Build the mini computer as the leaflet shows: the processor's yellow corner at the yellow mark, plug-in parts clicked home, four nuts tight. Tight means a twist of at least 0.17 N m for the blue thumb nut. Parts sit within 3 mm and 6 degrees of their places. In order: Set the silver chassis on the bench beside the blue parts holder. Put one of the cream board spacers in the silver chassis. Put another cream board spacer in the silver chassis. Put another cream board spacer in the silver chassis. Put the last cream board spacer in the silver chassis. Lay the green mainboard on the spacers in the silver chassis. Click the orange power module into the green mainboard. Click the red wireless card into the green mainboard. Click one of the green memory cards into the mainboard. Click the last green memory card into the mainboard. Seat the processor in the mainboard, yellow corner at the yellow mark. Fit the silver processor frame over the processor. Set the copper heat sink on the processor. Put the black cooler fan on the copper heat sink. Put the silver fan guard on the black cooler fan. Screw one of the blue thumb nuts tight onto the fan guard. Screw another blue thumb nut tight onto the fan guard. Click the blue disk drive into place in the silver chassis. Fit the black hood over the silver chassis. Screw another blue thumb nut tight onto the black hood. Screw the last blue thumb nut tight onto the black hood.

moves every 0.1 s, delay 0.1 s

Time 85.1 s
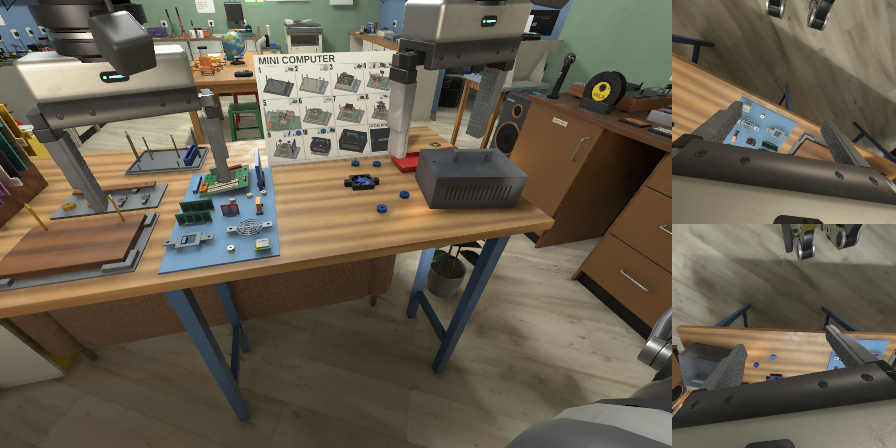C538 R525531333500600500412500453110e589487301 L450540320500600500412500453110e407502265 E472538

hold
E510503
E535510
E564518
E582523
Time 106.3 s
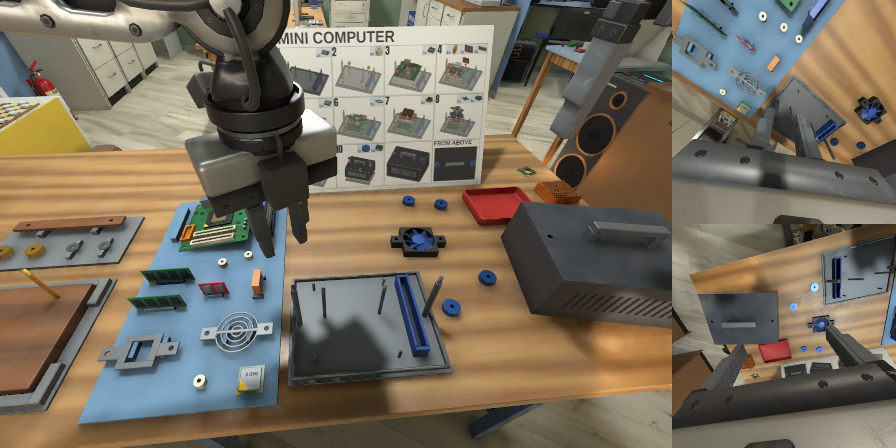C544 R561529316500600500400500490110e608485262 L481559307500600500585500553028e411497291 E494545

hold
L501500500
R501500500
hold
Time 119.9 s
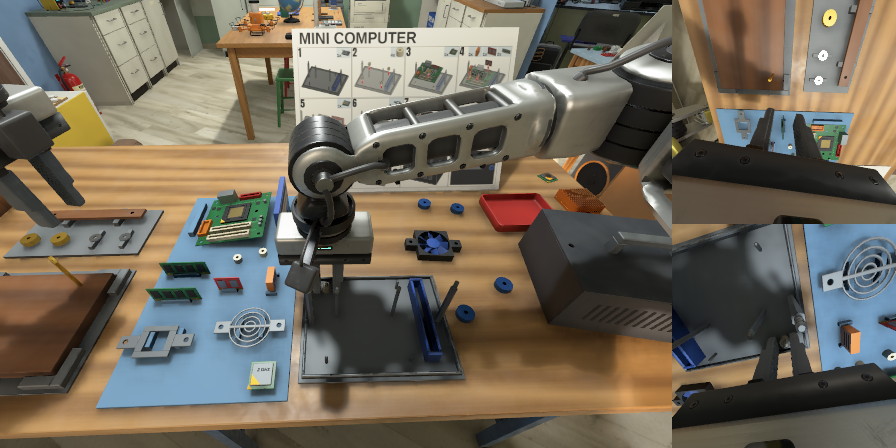C544 R492590313500600499400500498017e563524315 L412558319500600500515500599028e374510258 E494545

R500489500
R499480501500498500500
R495481505500493500500
R489486511500487500507
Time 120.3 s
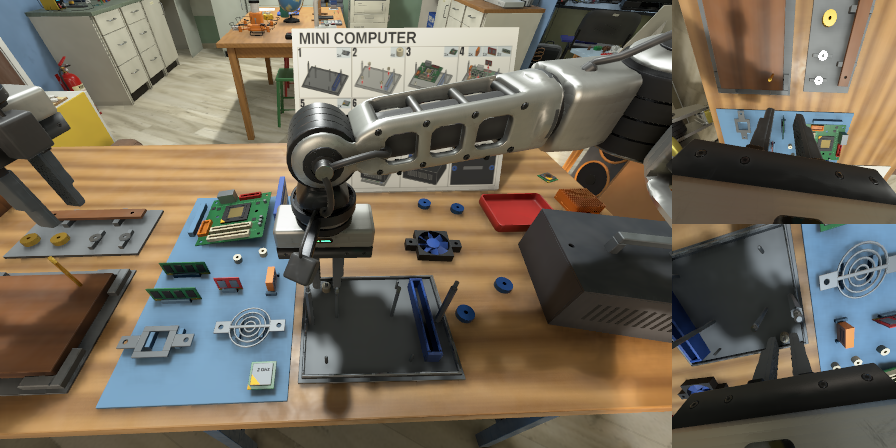C544 R492586313500600499400500497017e564521315 L412558319500600500515500599028e374510258 E494545

R486491514500483500500
R484494515500482500500
R484496516500481500500
R484496516500481500500
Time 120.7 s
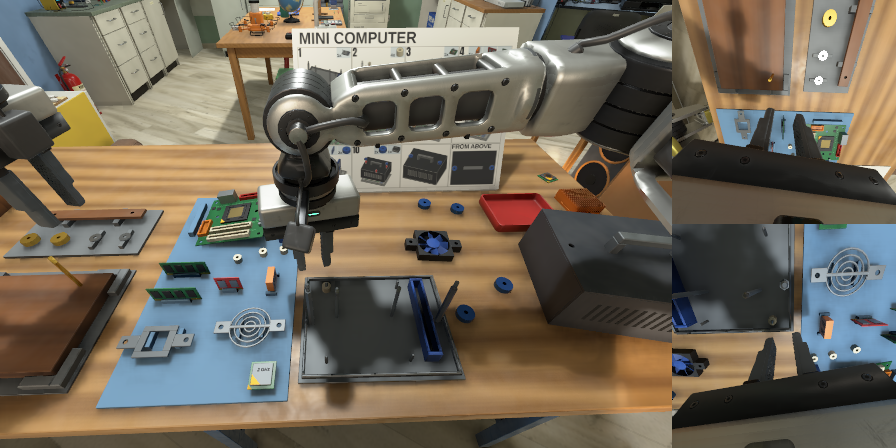C544 R487581318500600499403500475024e559520316 L412558319500600500515500599028e374510258 E494545

R484496516500481500500
R484497515501481500500
R485499515501481500500
R486501515500482500500
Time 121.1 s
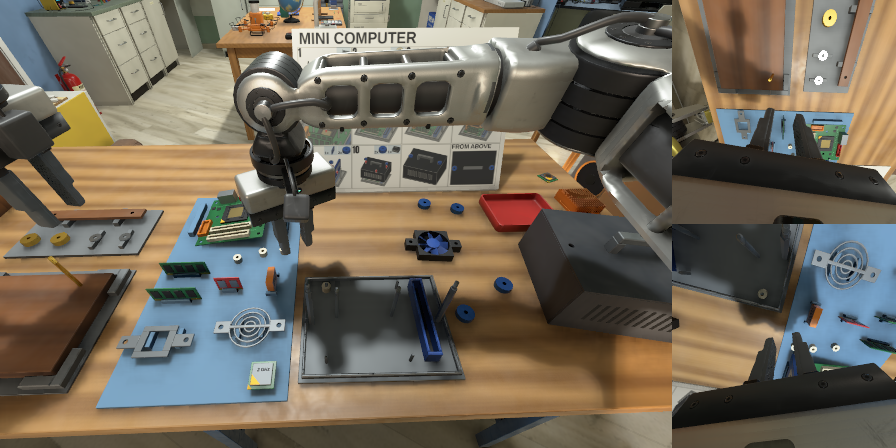C544 R480579325500600499414500448024e551521316 L412558319500600500515500599028e374510258 E494545

R489504513500485500500
R491507510500488501500
R494511507501492501500
R497513504501496500500
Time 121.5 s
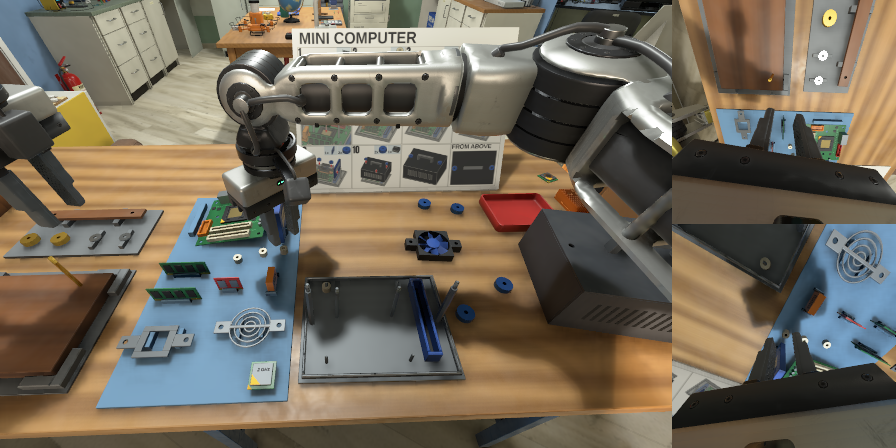C544 R475581331500600499428500430024e545523316 L412558319500600500515500599028e374510258 E494545

R499509501
R500503500500500500500
hold
R500500500
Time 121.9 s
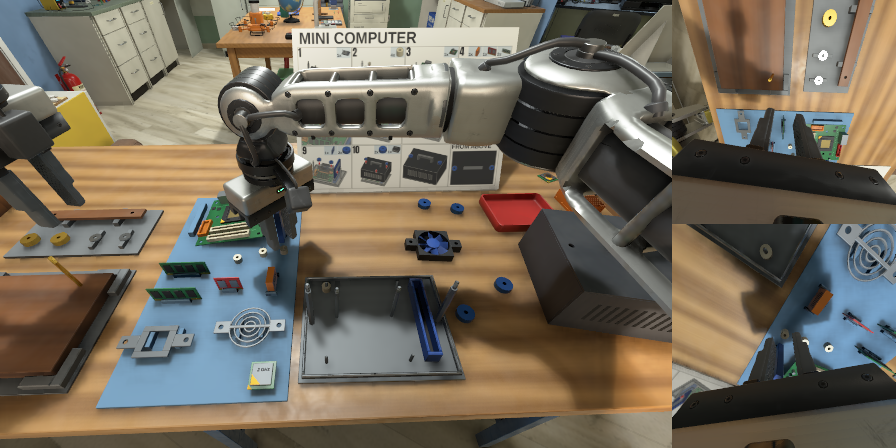C544 R474585331500600500431500428024e544525316 L412558319500600500515500599028e374510258 E494545

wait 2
R500504500
R499508499
R499511499
R499511500
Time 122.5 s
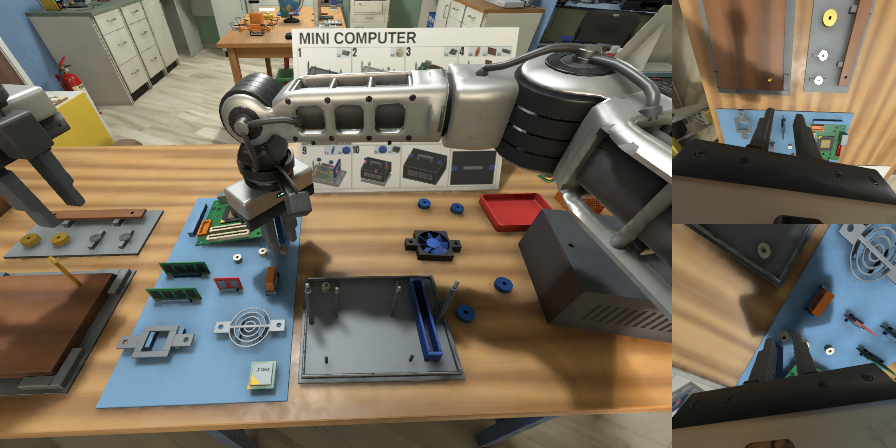C544 R474587331500600500431500428024e544526316 L412558319500600500515500599028e374510258 E494545

R500509501
R500506501
hold
R500501500
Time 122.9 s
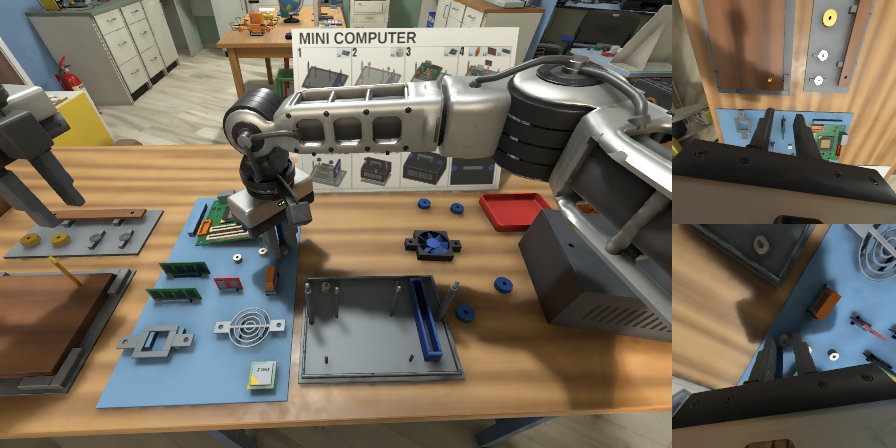C544 R474590332500600500431500428024e544528316 L412558319500600500515500599028e374510258 E494545

R500501500500500500476
hold
R500500500
hold
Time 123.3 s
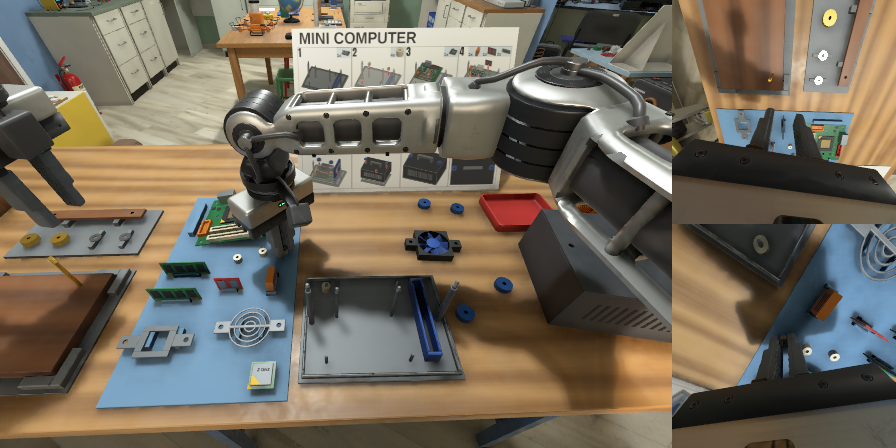C544 R474590331500600500431500428011e544528316 L412558319500600500515500599028e374510258 E494545

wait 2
R504491498
R509483496
R521480492e523484500
R532482487
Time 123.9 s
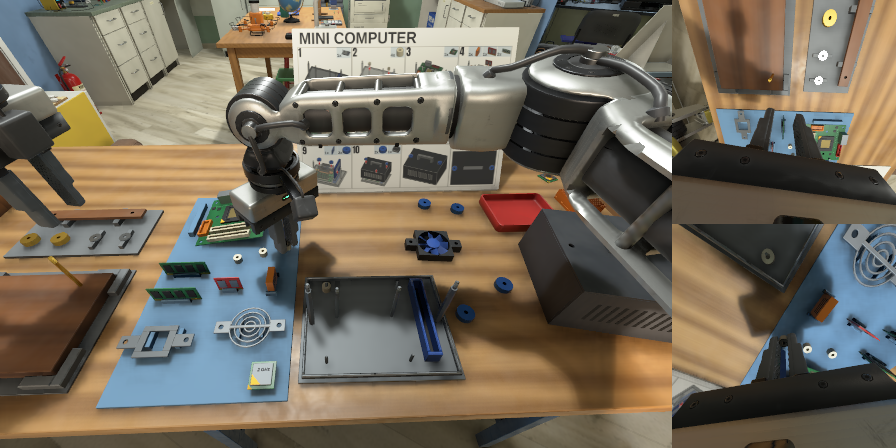C544 R476586330500600500431500428011e546526316 L412558319500600500515500599028e374510258 E494545

R542486483
R547489480
R550491479
R549493479
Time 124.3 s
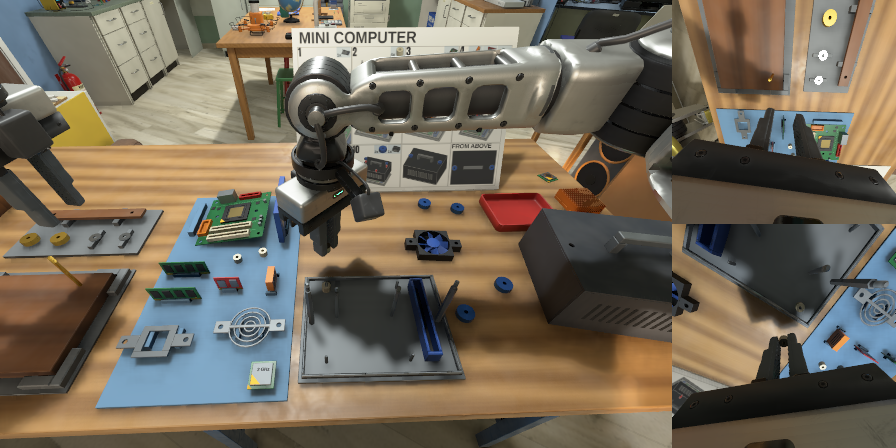C544 R494580323500600500431500428011e563521315 L412558319501600500515500599028e374510258 E494545

R546495481
R542499483
R533505487
R524511491
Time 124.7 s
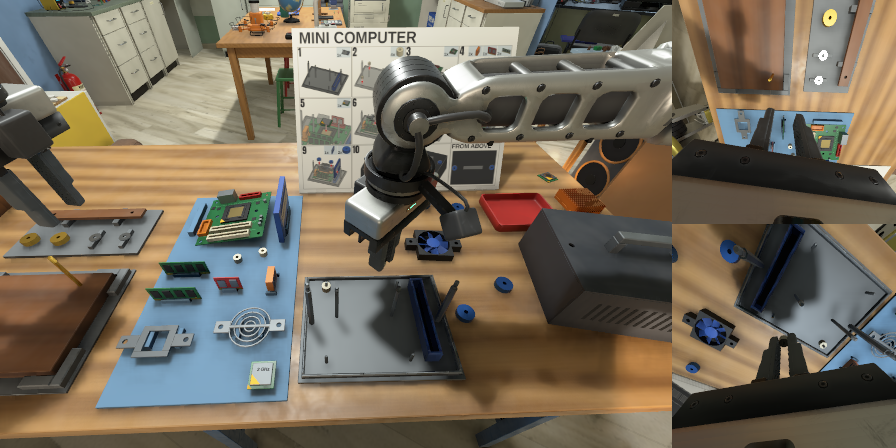C544 R513578315500600500431500428011e583520308 L412558319501600500515500599028e374510258 E494545

R513514495
R505513498
R501508500
hold
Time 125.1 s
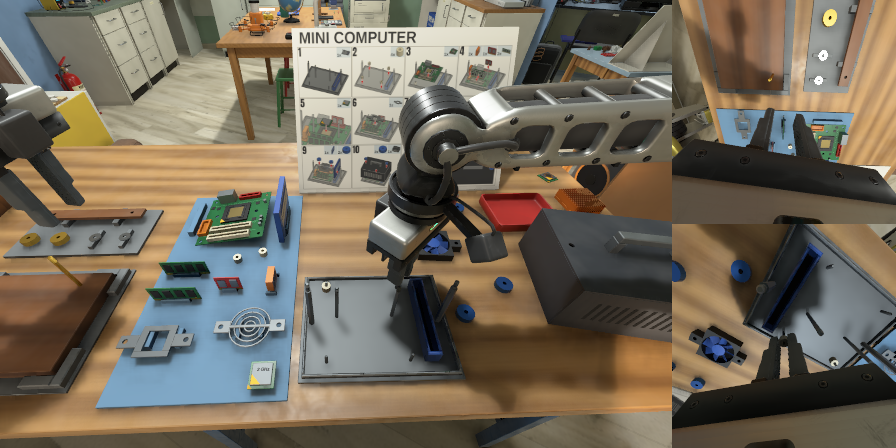C544 R518584313500600500431500428011e589523305 L412558318500600500515500599028e374510258 E494545

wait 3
R500501500
R500503500500499500500
R500504501
R500504501
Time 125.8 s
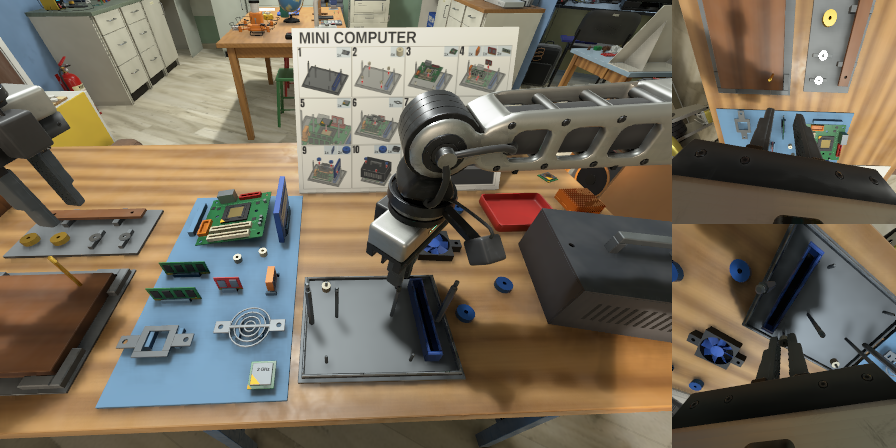C544 R518584313500600500431500427011e589524305 L412558319500600500515500599028e374510258 E494545

R500505500
R499505500
R499503500
R500501500
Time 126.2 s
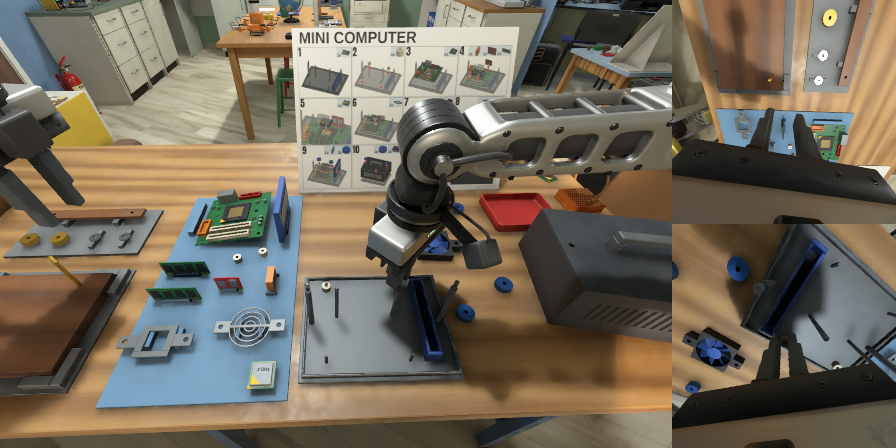C544 R518586314500600500432500427011e589525306 L412558319500600500515500599028e374510258 E494545

hold
hold
R500504500 L506503501500505500500
R501507500e500501500 L514506503500510500496
R501507500 L522510505500516500500
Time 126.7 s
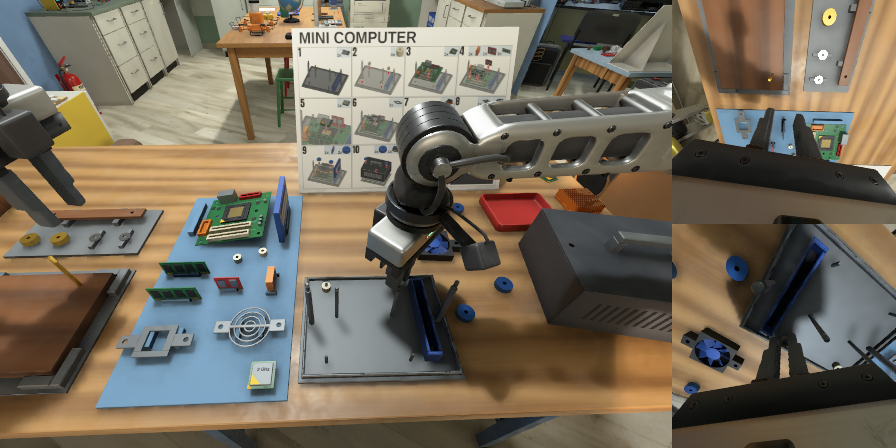C544 R518587314500600500432500427011e589525306 L413558319501600500518500598028e374510258 E494545

R500504500500500500514 L528512506500520500500
R500503500500500500505 L532514506500523500500
R501500501 L534515506500525500500
R500491500 L535516506500526500500
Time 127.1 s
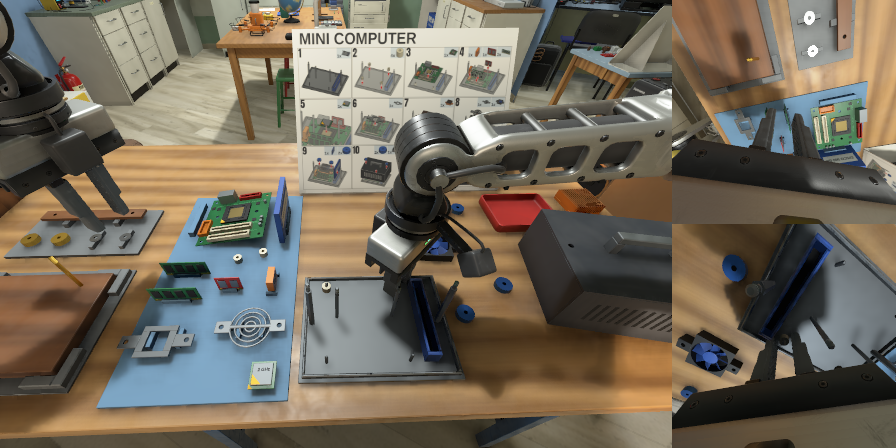C544 R518589314500600500432500427016e589526306 L424564321500600500544500590024e378510266 E494545

R502481501500501500500 L534516507500526500500e517497523
R508476507500506500500 L534516507500525500500e519499524
R516477514500511500500 L534517507500525500500e519503524
R522480520500515500500 L533519506500525499500e519506523
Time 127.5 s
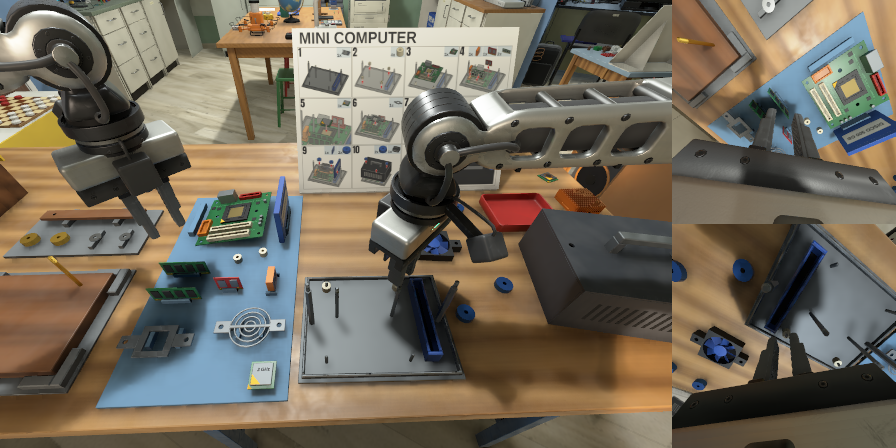C544 R520583315500600500429500430016e591522305 L439570324500600499575501566024e385509277 E494545

R526482523500517500500 L531519505501523499500
R527483524500518500500 L527520505501520500500
R527483524500519500500 L522521505500516500500
R527485524500519500500 L514519504500510500500
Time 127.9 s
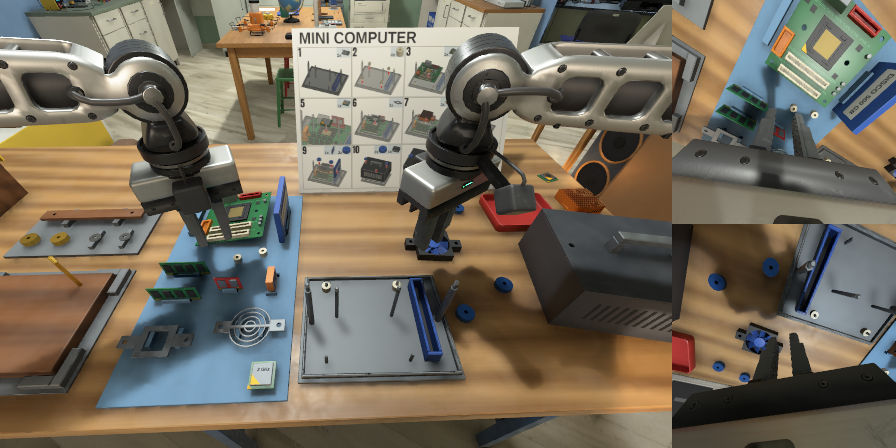C544 R530575324500600500414500449016e598520299 L452579326500600500593500537024e394512286 E494545

R527486523500518500500 L506515501
R527485523500518500500e507493492 L502508500500501499500
R527485524500519500500 L500503500
R528485524500519499500
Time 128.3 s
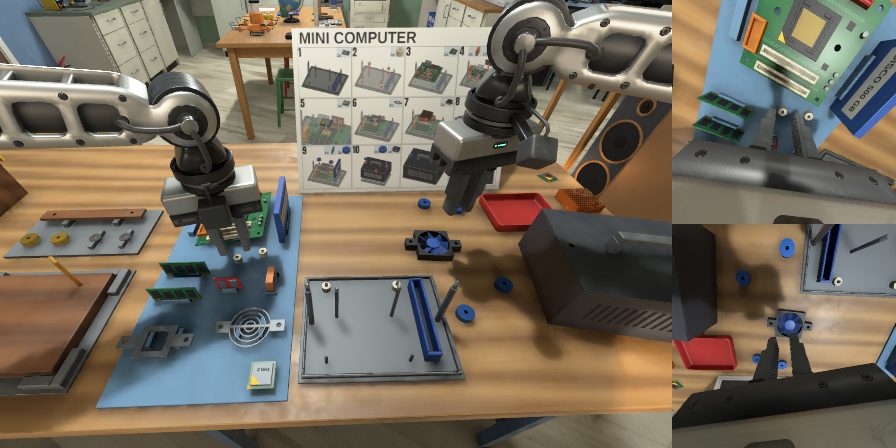C544 R541568334499600499403499474016e602518295 L456585327500600500596500528024e397515289 E494545

R528485524500518499500
R525484524500517500500
R522485523501516500500
R519488519501514499500
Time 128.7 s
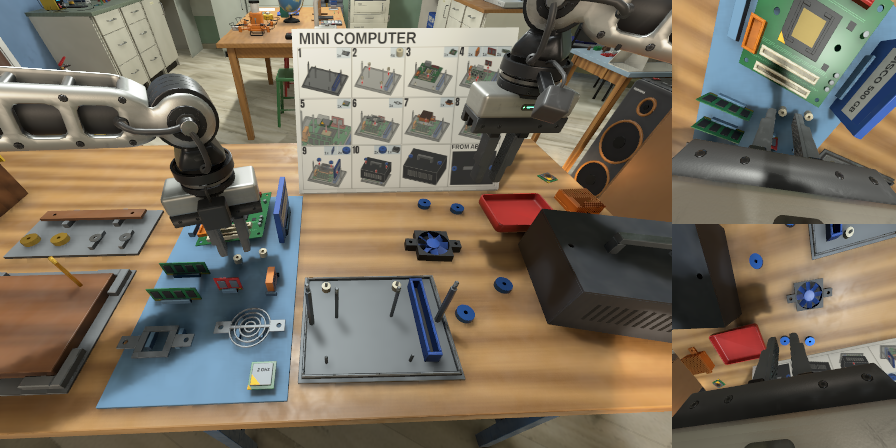C544 R553562345499600499400499501016e603517294 L456585327501600499596500528024e396515289 E494545

R515492514500511499500
R509496507500506500500
hold
R500499500
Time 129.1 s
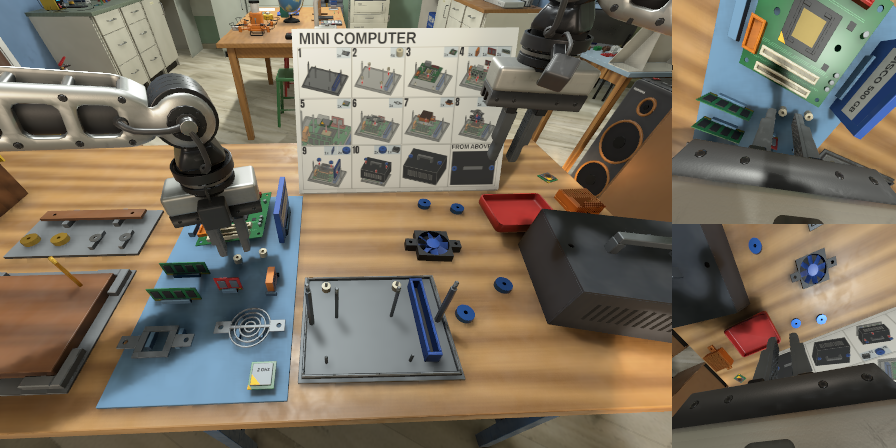C544 R559558351500600499401500517016e602516294 L456585327501600499596500528024e396515289 E494545

hold
L500501500
L500504499
L501507498
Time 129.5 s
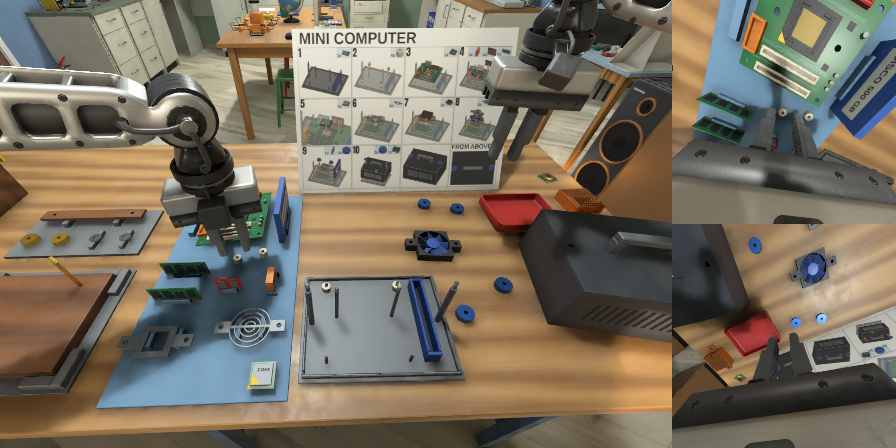C544 R559558351500600500401500517016e602516294 L456585327501600500596500528024e396515289 E494545

L501510498
L500510499
L500509500
L500506500
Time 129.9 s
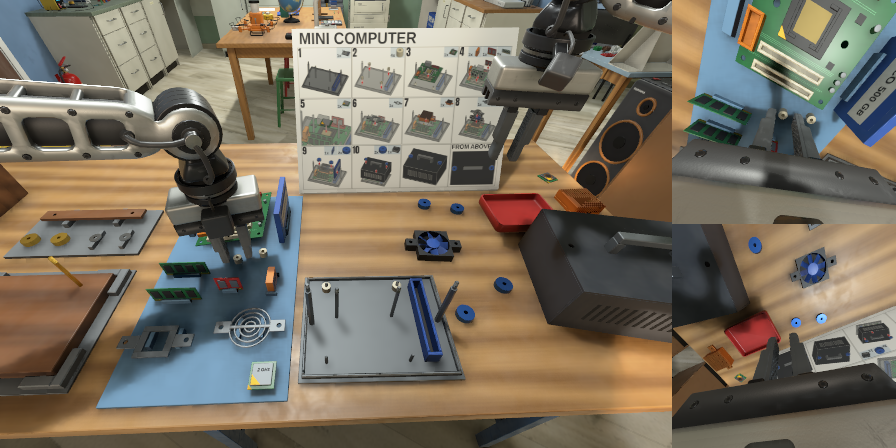C544 R559558351500600500401500517016e602516294 L456589327501600499596500528024e396517290 E494545

L500503500
hold
L500500500500500500476
hold
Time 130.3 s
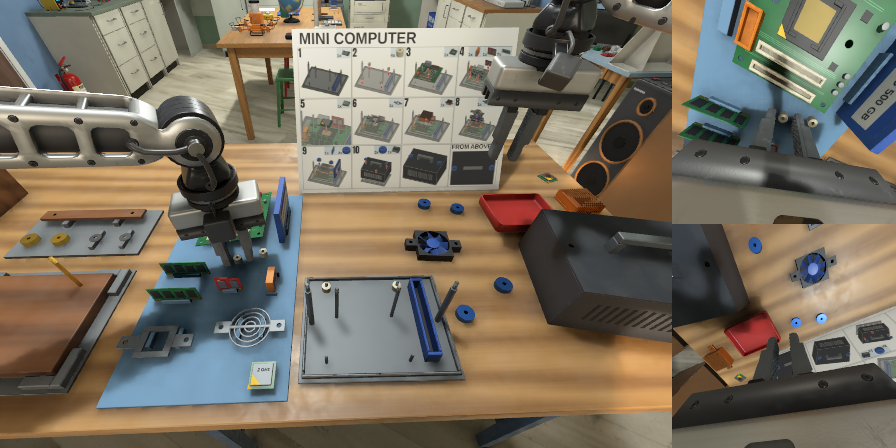C544 R559558351500600500401500517016e602516294 L456591327501600499596500528024e397518290 E494545

hold
hold
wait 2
L501490498
L503480494500501500500
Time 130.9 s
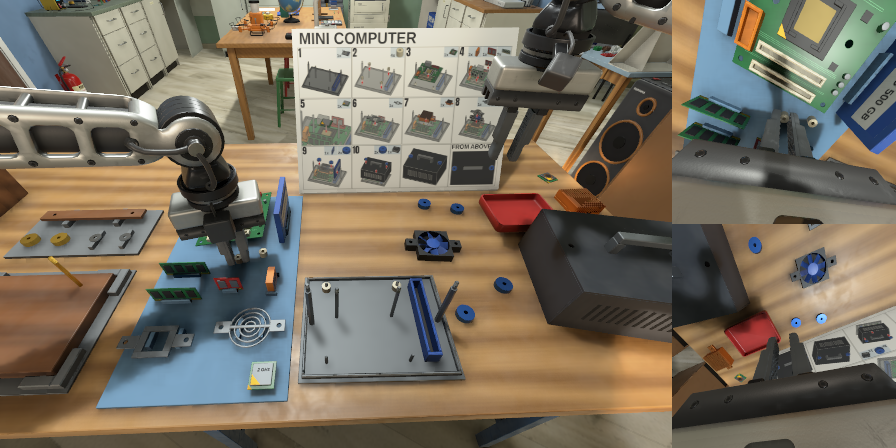C544 R559558351500600500401500517016e602516294 L456590326500600499596500528012e397518290 E494545

R500500500 L510471487500502500500
L518468480500504500500
L525467473500505500500
L530469468500506500500e514478502
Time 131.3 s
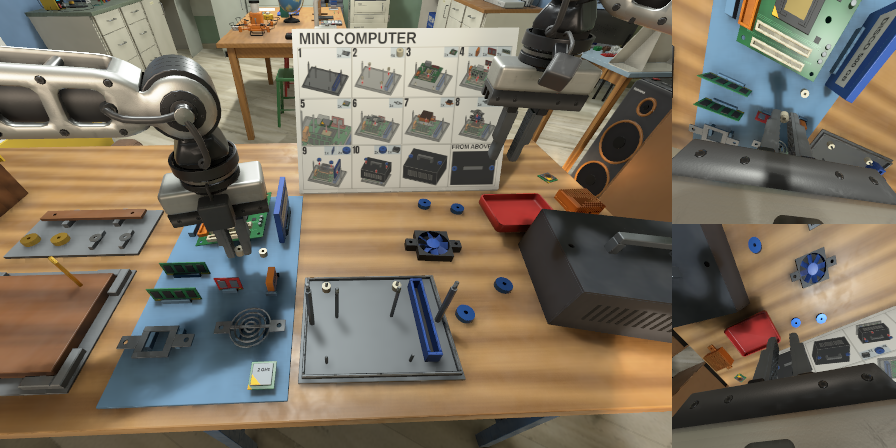C544 R559558351500600500401500517016e602516294 L462578320501600500597499524012e397512289 E494545

L532472466499506500500
L533474466499507500500
L534478465499507500500
L535483464500507500500
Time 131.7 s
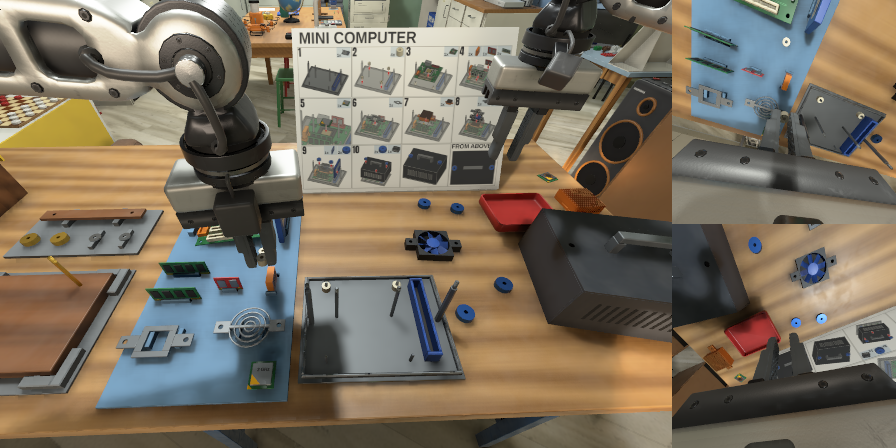C544 R559557351500600500401500517016e602515294 L475566306500600500599500515012e404503290 E494545

L535495463500507500500
L533509465499507499500
L525526474499505499500
L517538483499503499500
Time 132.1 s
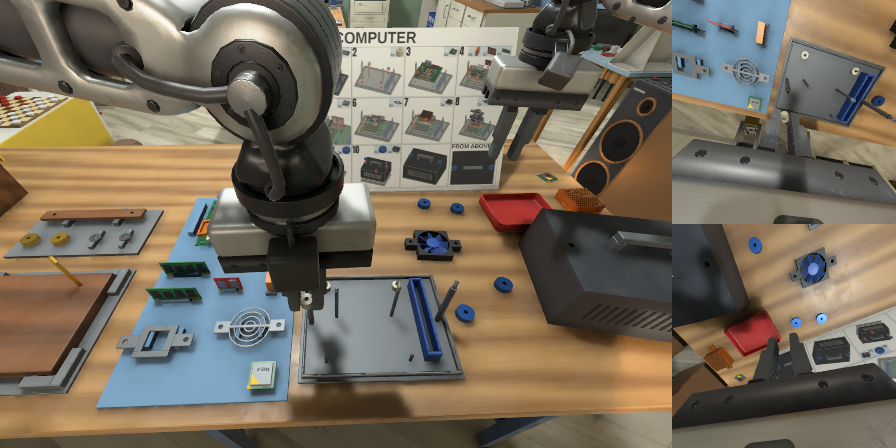C544 R559557351500600500401500517016e602515294 L490566291500600500600500505012e417498294 E494545

L510539491
L505533496500501500500e513510507
L501524499e507506504
L499516501e502507503
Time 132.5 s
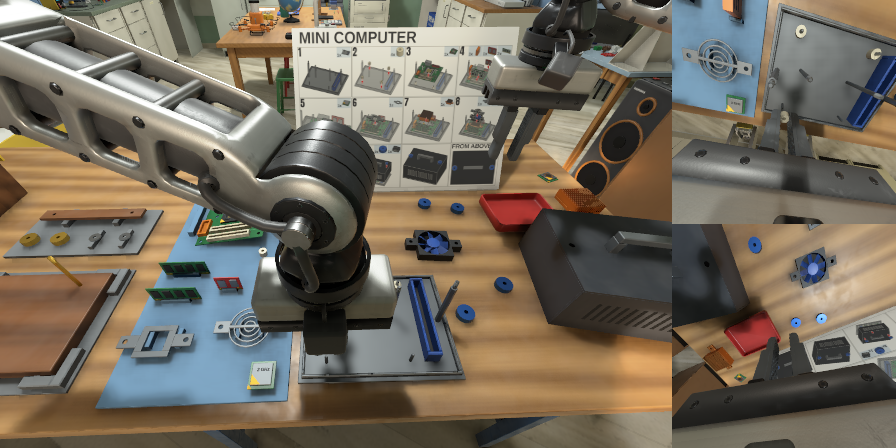C544 R559557351500600500401500517016e602515294 L493581287500600499600500503012e425504299 E494545

L499508501
hold
hold
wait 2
L500502500
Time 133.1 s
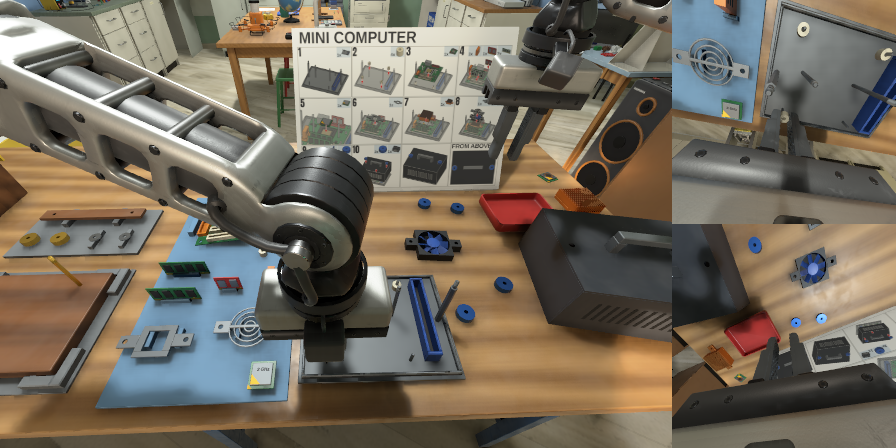C544 R559557351500600500401500517016e602515294 L493584287500600499600500503012e426506300 E494545

L500504499
L500505499
L500504499
L499505500
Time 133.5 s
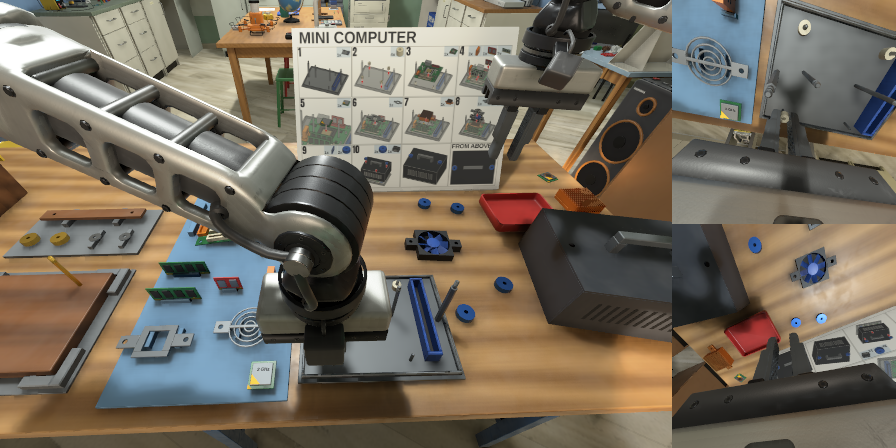C544 R559557351500600500401500517016e602515294 L493585287500600499600500503012e426506300 E494545

L499506500
hold
L499506500500501500500
hold
L499506500500500500500
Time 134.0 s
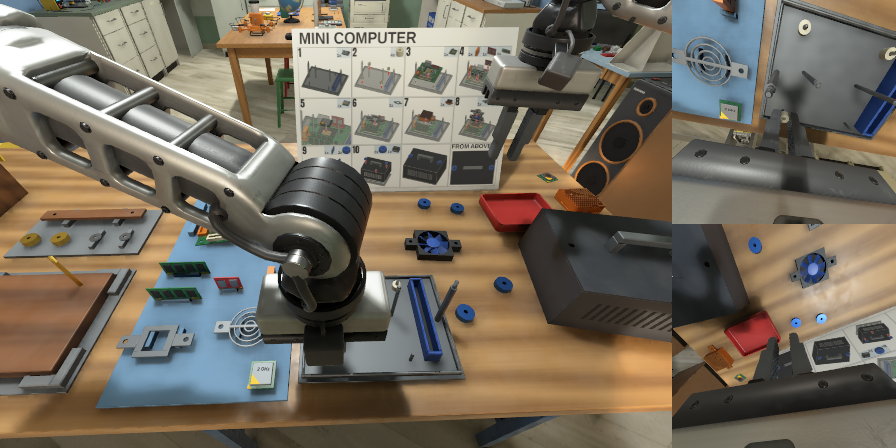C544 R559557351500600500401500517016e602516294 L493585287501600499600499503012e426507300 E494545

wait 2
L498504499
L498503499
L497503499
hold
L498502499
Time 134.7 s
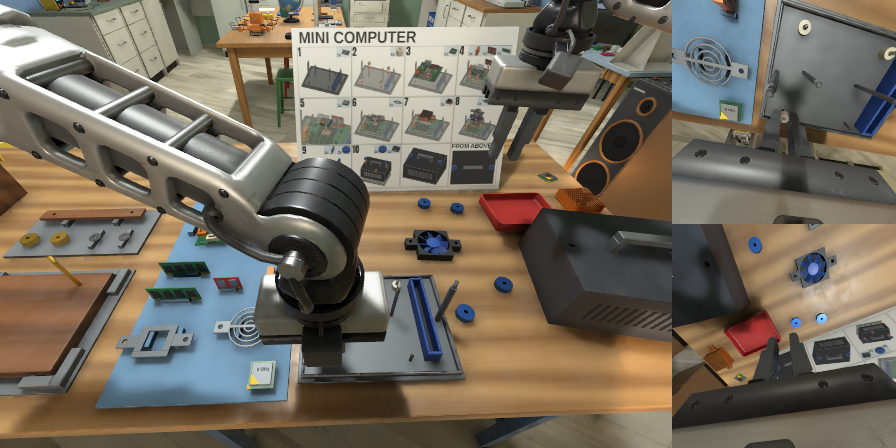C544 R559557351500600500401500517016e602515294 L493586287501600500600499503012e425507300 E494545

hold
L499502500
L500503500
hold
L500501500
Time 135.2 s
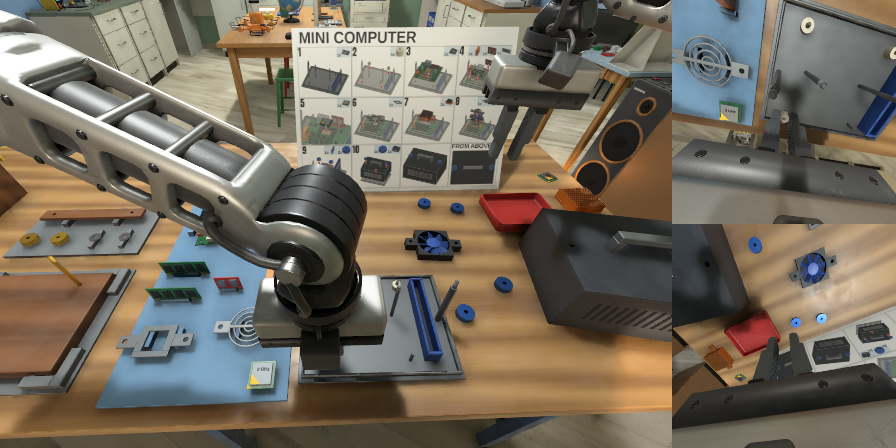C544 R559557351500600500401500517016e602515294 L493587287501600499600499503012e426507300 E494545

hold
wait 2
L500505500
L500510500
L500509500
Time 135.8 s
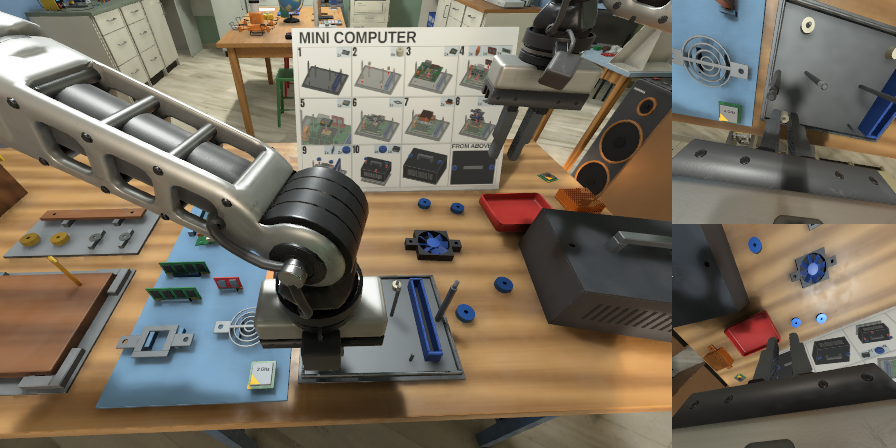C544 R559557351500600500401500517016e602515294 L493588287501600499600499503012e426508301 E494545

L500504500501500500515
L500501500501500500505
hold
hold
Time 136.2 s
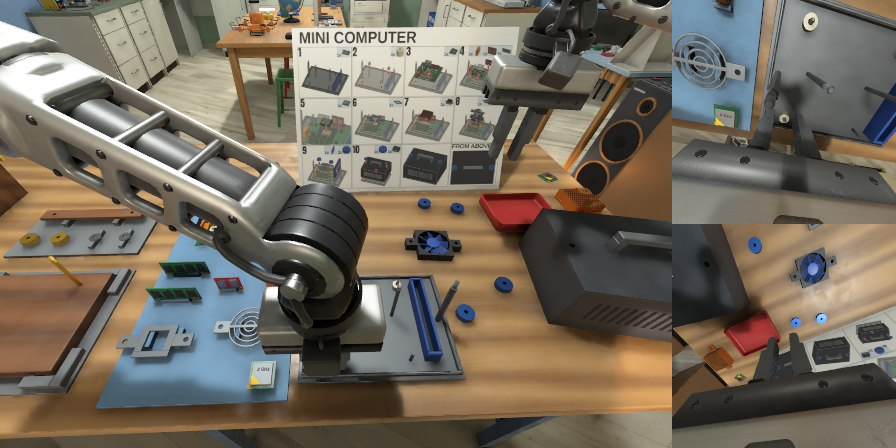C544 R559557351500600500401500517016e602515294 L493590287501600500600499503021e427509301 E494545

L500498500
L500490499
L500479499
L500467500
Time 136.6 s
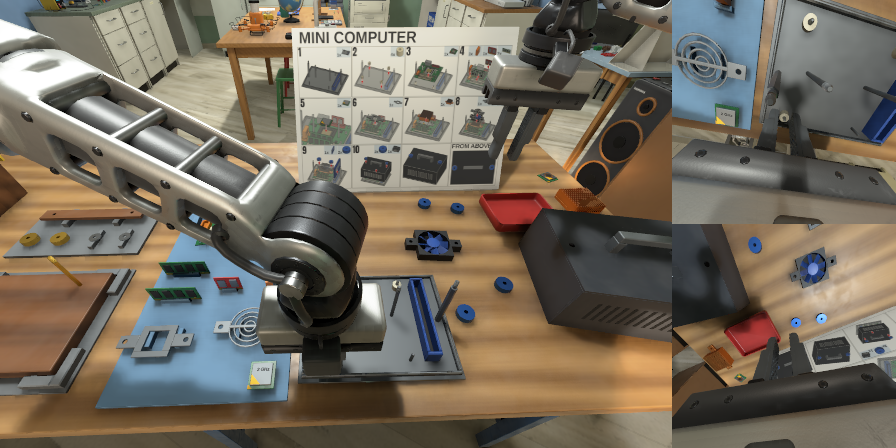C544 R559557351500600500401500517016e602515294 L493588287501600500600499503017e426508301 E494545

L499459503
L495454510499502500500
L490455518499504500507
L482466530500505500500
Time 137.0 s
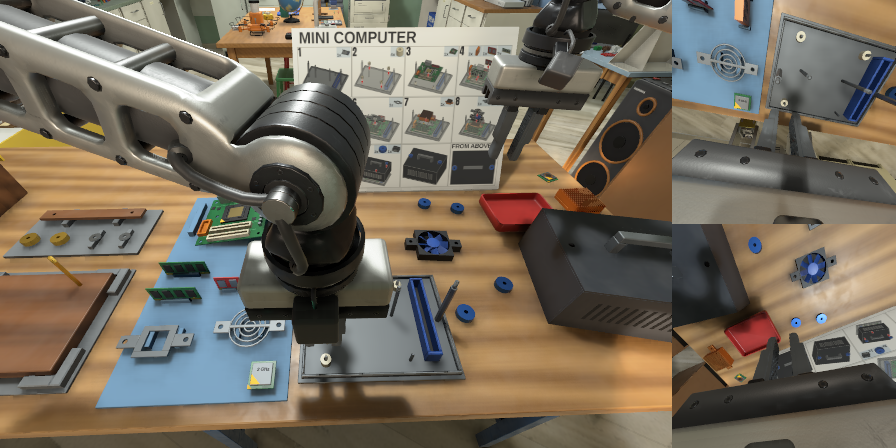C544 R559557351500600500401500517016e602515294 L492572288501600500600499501017e421501297 E494545

L475481539500506501500
L472498544500507501500
L472510545500508500500
L473519543500508500500
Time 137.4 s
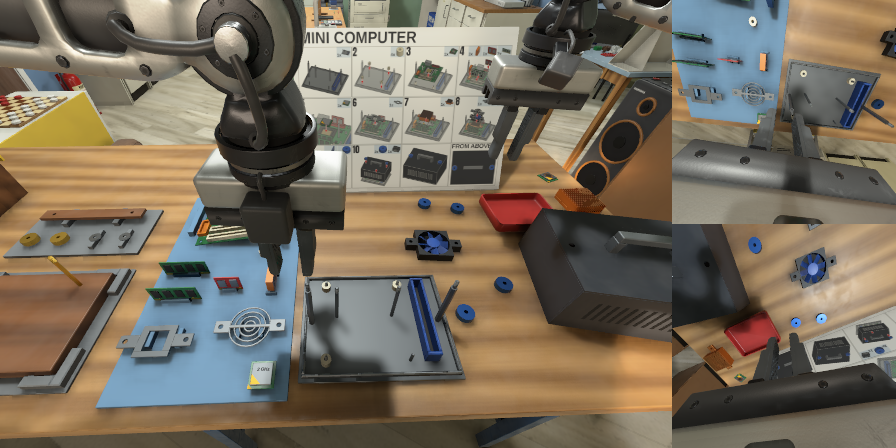C544 R559557351500600500401500517016e602515294 L482562303500600500600500493024e411502293 E494545

L473523542500507500500e487516499
L475526539501507501500e490516500
L478527535501506501500e493518502
L484529526501505500500e496517503
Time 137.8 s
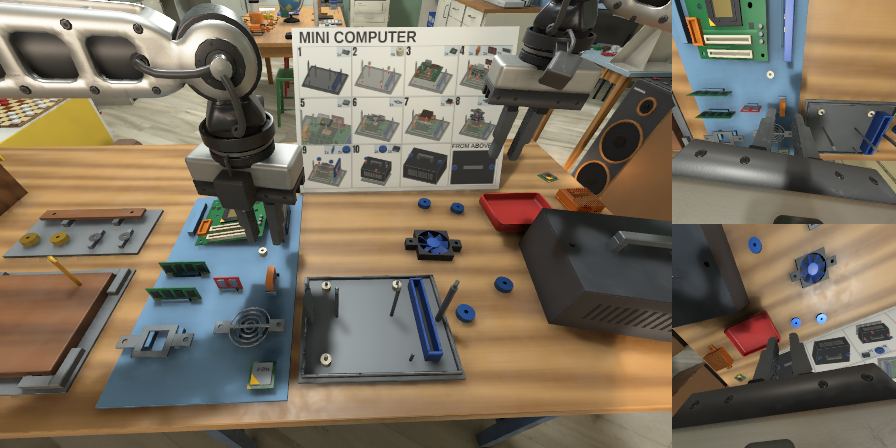C544 R559557351500600500401500517016e602515294 L471571321500600499598500482024e405509293 E494545

L489528518501503500500
L494523510
L498516505
L500508501
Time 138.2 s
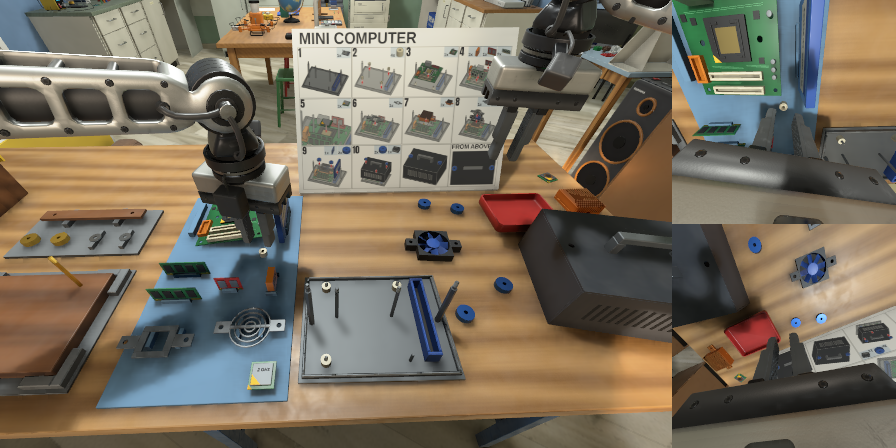C544 R559558351500600500401500517016e602516294 L465583330500600499597500477024e404516294 E494545

hold
L500500500500501500500
L500500500
hold
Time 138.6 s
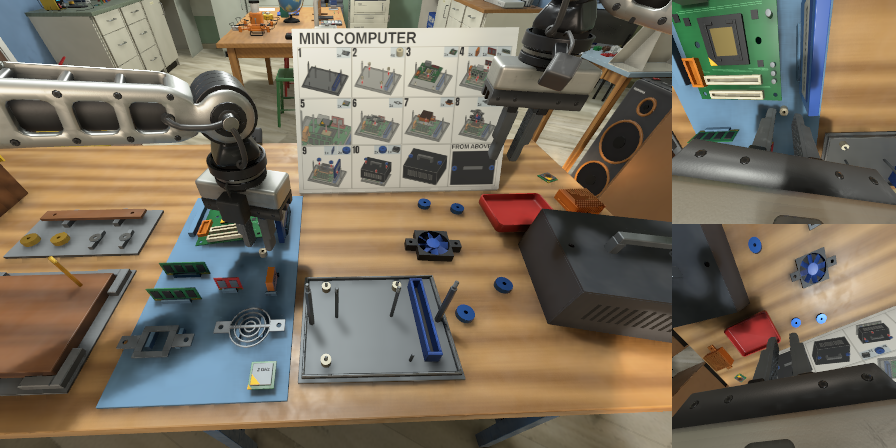C544 R559558351500600500401500517016e602516294 L465585330500600500597500476024e404517295 E494545

hold
hold
L500503500
L501507499500499500500
L501510500
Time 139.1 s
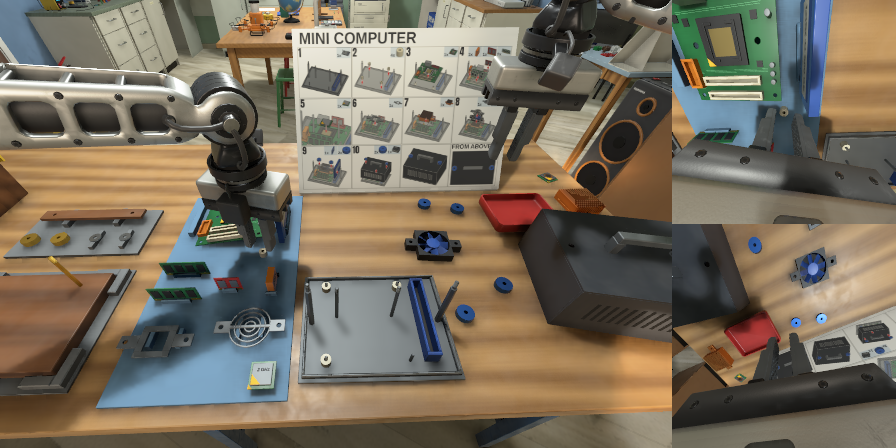C544 R559558351500600500401500517016e602516294 L465586330500600500597500476024e404517295 E494545

L501510501
L500508501
L499506500
hold
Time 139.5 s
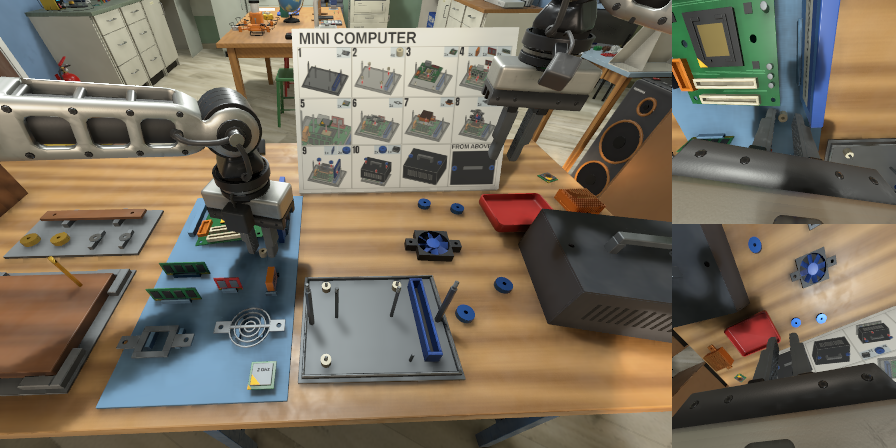C544 R559558351500600500401500517016e602516294 L466590330500600500597500477024e404519295 E494545

L500501500
L500500500500500500476
hold
hold
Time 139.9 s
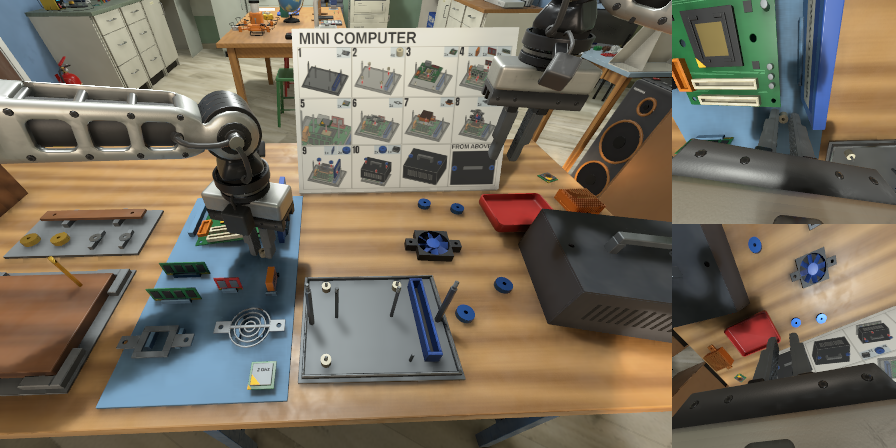C544 R559558351500600500401500517016e602516294 L466590330500600500597500477011e404520295 E494545

hold
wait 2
L501491499500501500500
L503481496
L510471491500504500500
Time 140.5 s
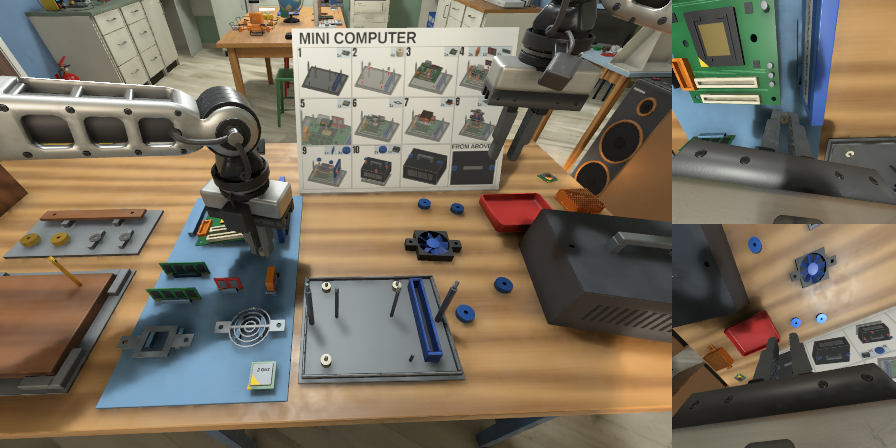C544 R559558351500600500401500517016e602516294 L466588330500600500597500476011e404519295 E494545

L518468485500508500500
L527471479500512500500
L532476475500514500500
L537480472499515500500
